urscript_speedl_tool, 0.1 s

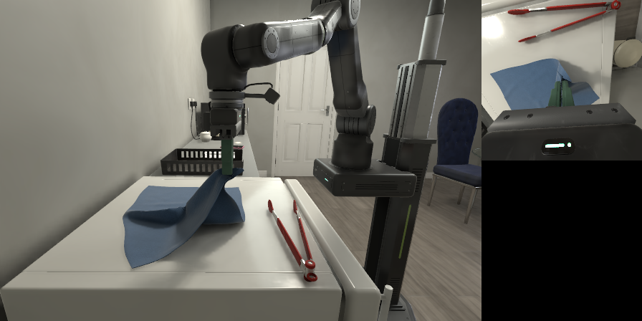R -26 134 471, 0 100 0, -8 0 -100, 3. Camera 1124, 0 24 97, 100 -1 0

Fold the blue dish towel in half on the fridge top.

speedl(in_tool([0.005, -0.165, 0.056, 0.00, 0.00, -0.70]), a=5)
rq_move(244)
